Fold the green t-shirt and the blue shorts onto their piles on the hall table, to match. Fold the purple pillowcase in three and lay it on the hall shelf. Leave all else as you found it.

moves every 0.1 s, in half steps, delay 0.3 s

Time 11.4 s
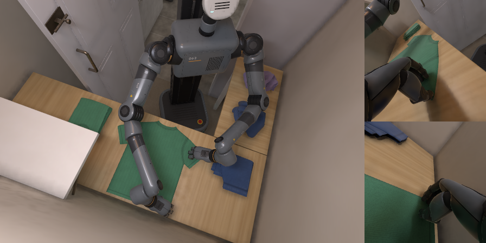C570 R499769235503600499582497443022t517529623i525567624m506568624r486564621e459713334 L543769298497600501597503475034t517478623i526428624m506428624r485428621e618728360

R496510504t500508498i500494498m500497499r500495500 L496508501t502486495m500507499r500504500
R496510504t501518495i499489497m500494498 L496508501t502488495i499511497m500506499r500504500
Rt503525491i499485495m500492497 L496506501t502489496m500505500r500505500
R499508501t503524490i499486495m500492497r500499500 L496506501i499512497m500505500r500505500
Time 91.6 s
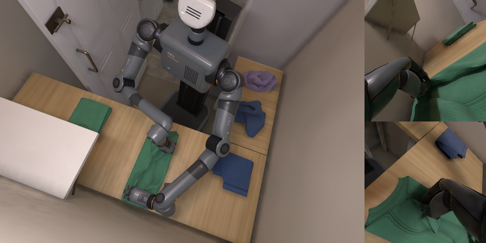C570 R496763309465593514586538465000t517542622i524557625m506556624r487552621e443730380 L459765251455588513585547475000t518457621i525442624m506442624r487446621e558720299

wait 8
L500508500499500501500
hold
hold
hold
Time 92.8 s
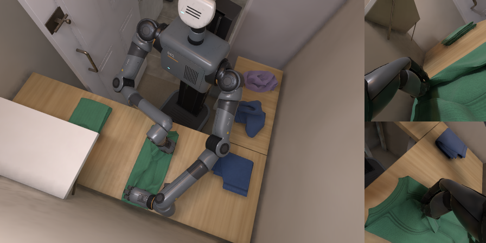C570 R495763309465593514586538465000t517542622i524557625m506556624r487552621e442730380 L459765251455588513585547475000t518457621i525442624m506442624r487446621e558720299

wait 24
R501508501500500497500t501511497i499491497m500496499 L501506501500500497500
R503508500499500496500t501502499i500497498m500500499r500504500 L503506500500500494500
R504508499496500493500t500492502i500504500m500506501r499508500 L503506497497500491500t500495498i500505498m500502499r500498500
R506506497496500490500i500502500m500503500 L503506497495500489500t500504501i500500499m500499500r500495500
R506506497496500487500t500486502i501508501m500508501r499508500 L504506499495500486500t499516503i501491501m500491501r499492500
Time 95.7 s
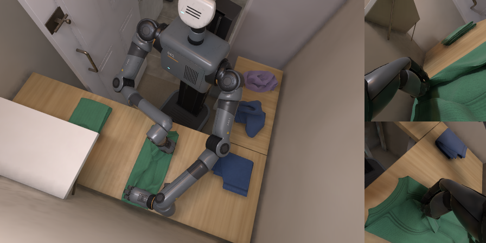C570 R496763309466593514586536465000t517542622i524557625m506556624r487552621e442730380 L459765251456589513585546475000t518457621i525442624m506442624r487446621e559719299

R509506497495500486500t500495500i500503500m500502500r500504500 L506506497495500483500t499511503i500496501m500496501
R510506499493500484500t500493500i501507500m500507500r499507500 L506504497496500481500t499512501i501492501m500492500r499491500
R511504498493500484500t500499500i500501500m500501500r500502500 L509504497496500481500t500503500i500499500m500498500r500496500e500478489
R511506498495500486500t500494500i501506500m500506500r499507500 L509504497495500483500t500507500i501494500m500494500r499492500
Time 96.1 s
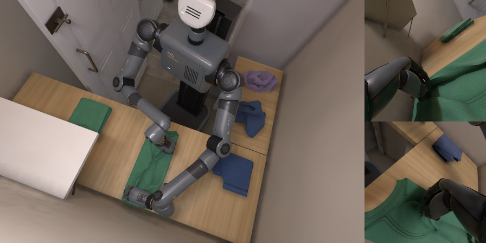C570 R497763308473596511589529464011t517533624i525561625m506561624r486560621e442732382 L460765250463592510589538474006t517463622i525440624m506440624r486441621e559718298

R510506496496500487500t500498500i500502500m500502500r500502500 L509504497493500484500t500509500i501491500m500491500r499491500
R510506496496500490500t500493500i501507500m500507500r499507500 L510506496495500486500r499492500
R511504498496500490500t500498500i500502500m500502500r500502500 L511504498496500487500
R513502496496500490500t500493500i501506500m500506500r499506500 L513504496496500487500
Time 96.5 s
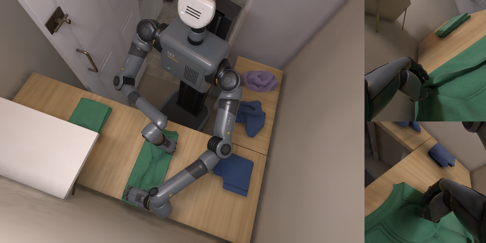C570 R500762307484598507591517463022t517528624i525566625m506566625r486566621e442735385 L462765249476597507593525473023t517473624i525433625m506433625r486433621e559714296

R514500495497500491500t500498500i500501500m500501500r500501500 L517504495498500486500
R517498495497500491500t500493500i501506500m500506500r499506500 L519504493498500486500
R517498495496500493500t500498500i500502500m500502500r500502500 L517504495496500487500
R513498496496500493500t500494500i501506500m500506500r499506500 L514506498495500489500
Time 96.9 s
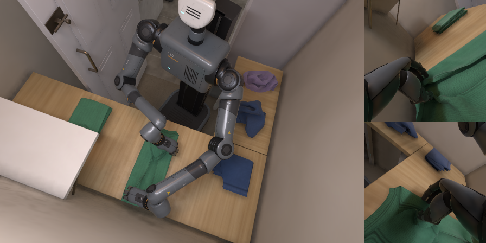C570 R503761306493600504593508463035t517521624i526572625m506573625r485573621e443736386 L465764248488599503595513472039t516481624i526425625m506425624r485425621e559711295

R510498496497500494500 L511506498497500491500
R509500497499500496500t500496500m500504500 L510506496499500493500
R506502497 L506506497
Rr500501500 L503506500
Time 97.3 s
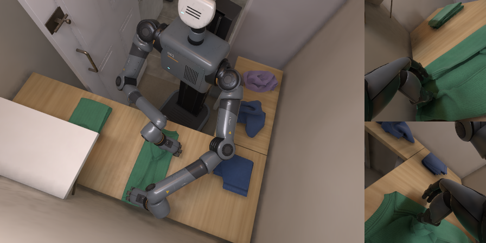C570 R506759305498600501593503463042t517518624i526576625m506576625r485576621e444737386 L469763247496600501596504472039t516481624i526425625m506425624r485425621e560709294

L501506501499500499500
R501508501 L500508500
hold
hold
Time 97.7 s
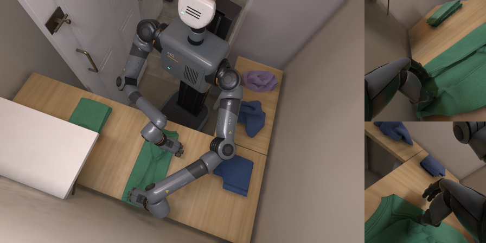C570 R508758304500600501593501463049t517514624i526579625m506580625r484580621e445737386 L470763246499600500596501472039t516481624i526425625m506425624r485425621e560708294

hold
L501506501
R500498500e501492501 L501498501e501488499
R500484500e501478501 L500484500e499472499
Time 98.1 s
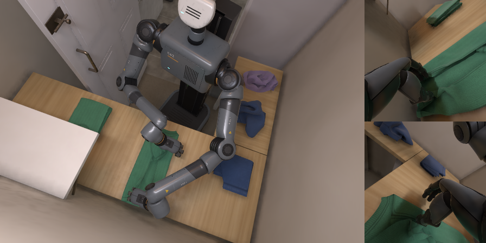C570 R508758305500600501593501463050t517514624i526579625m506580625r484580621e445737386 L470763246500600499596500472039t516481624i526425625m506425624r485425621e560708294

R500468500e499464501 L500468500e499460499
R500458503e499456499 L501458501e501456499
R499456501e499454499 L500454500e500454500
R500460500e499456499 L500460500e499454499
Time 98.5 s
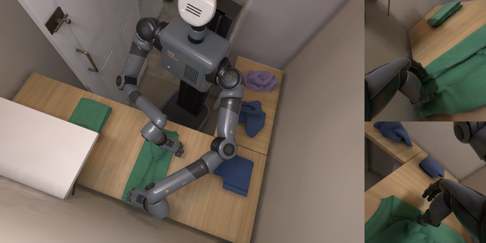C570 R508754304500600501593501463050t517514624i526579625m506580625r484580621e445735386 L470759246500600499596500472039t516481624i526425625m506425624r485425621e560705293

R500466500e500460500 L499468501e499458499
R500470500e499462501 L500470500e499462501
R500478500e500462503 L500478500e497464503
R500494500e501476504 L501494501e497476503
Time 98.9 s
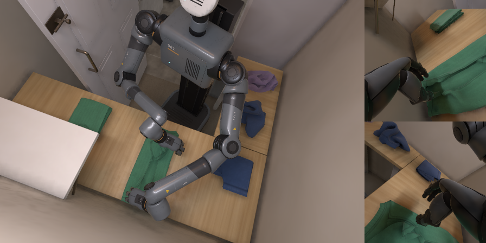C570 R508743305500600501593501463050t517514624i526579625m506580625r484580621e445725385 L470748246500600499596500472039t516481624i526425625m506425624r485425621e561695293

hold
R500508500
hold
hold
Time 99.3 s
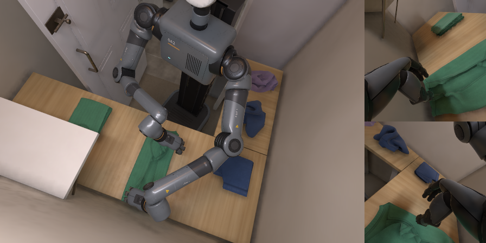C570 R508738305500600501593501463050t517514624i526579625m506580625r484580621e445717386 L470743247500600499596500472039t516481624i526425625m506425624r485425621e560688293

R497508503500502500500 L503506506t500501500
R491510505500506500500 L507508510500498500500i500499500m500499500r500499500
R484514509499510499500 L512512516500496500500
R477516513499514499500 L516514520500494500500t500502500i500499500m500499500r500498500
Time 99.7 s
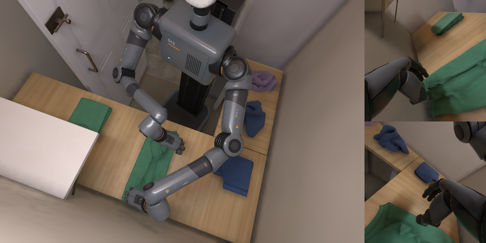C570 R508738305500600501593501463050t517514624i526579625m506580625r484580621e445717386 L470743247500600499596500472040t516481624i526425625m506425624r485425621e560688293

R467518517500518500500 L519516526500492500500
R461520520501520501500 L522516529500490500500i500499500m500499500
R455522523500524500500 L526516533500490500500
R453524523500528500500t500501500m500499500r500499500 L526514536501490501500i500499500m500499500r500499500
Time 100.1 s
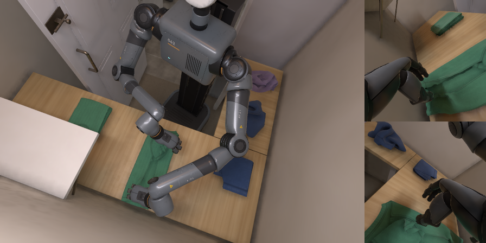C570 R503740307500600500589500455050t517514624i527579625m506580625r484580621e443719390 L473744250500600499597500476042t516482624i526424625m506424625r485424621e566689294

R450526525500532500500 L523516539501490501500
R447526528500532500500 L519518540500490500500
R444526528500532500500i500499500 L514518541501490499500
R441528528501534501500t500501500 L510516543501490499500
